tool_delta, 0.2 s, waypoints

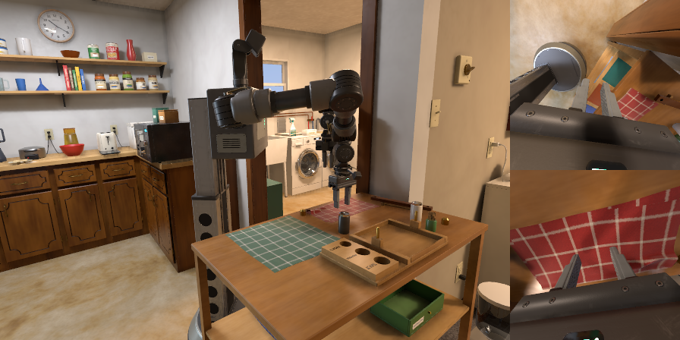R 333 387 1082, 0 100 0, -84 0 -54, 52. L 340 281 1331, 0 100 0, 79 0 -61, 22. Base. Camera 1273, -1 21 98, 100 4 0

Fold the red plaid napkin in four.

R500504513500500501500 L500500500 B500500500
